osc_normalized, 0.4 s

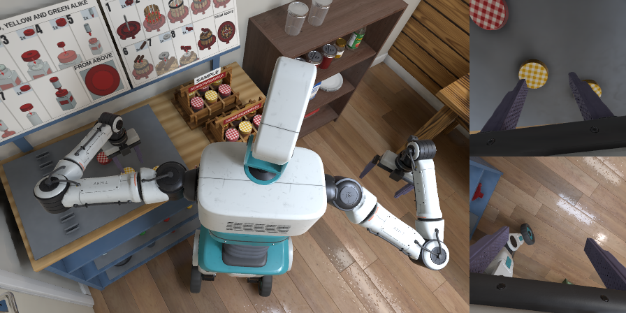R 190 -484 1007, 0 0 -100, -50 -86 0, 128. L 257 463 890, -9 -8 -99, 61 -79 1, 70. Base. Camera -311 116 2054, 48 -5 -88, 4 -100 8

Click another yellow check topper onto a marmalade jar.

[0.000, 0.000, 0.000, 0.000, 0.000, 0.000, -1.00, -0.081, 0.124, -0.056, 0.000, 0.000, 0.000, -0.10, 0.000, 0.000, 0.000]
